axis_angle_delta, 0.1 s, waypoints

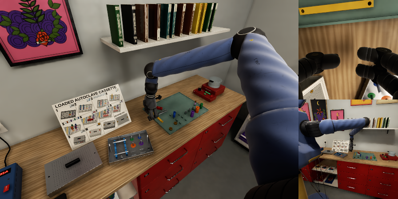R 796 -346 87, 8 2 -100, -100 -2 -9, 25, tips 0 -24 159, 15 23 160, -15 23 160. Base. Camera 137 -44 755, 73 -34 -59, -42 -91 0

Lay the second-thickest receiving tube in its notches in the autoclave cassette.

position: 3.0 -7.8 0.0; rotation: -0.11 -0.58 0.81 1.8; gripper: 2.5; thumb: 0.0 0.0 0.0; index: 0.0 0.0 0.0; middle: 0.0 0.0 0.0
